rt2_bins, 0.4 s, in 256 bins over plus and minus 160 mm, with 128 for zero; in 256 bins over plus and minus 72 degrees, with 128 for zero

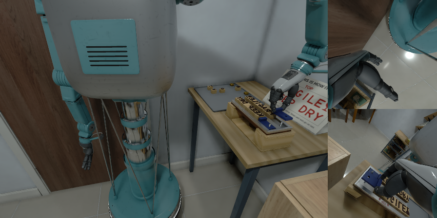R -83 -569 933, -6 -2 -100, -28 96 0, 12, tips 15 27 124, 16 64 125, 6 45 62. L -74 279 542, -82 -3 -57, -54 -29 79, 96, tips 15 12 123, 21 -106 124, 4 -106 125. Base. Camera -648 -204 1268, 85 8 -52, 8 -100 -3

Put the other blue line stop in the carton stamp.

0 128 127 120 128 128 128 255 128 128 128 128 128 128 128 128 128 128 128 128 128 128 128 0 128 128 128 128 128 128 128 128 128 128 128 128
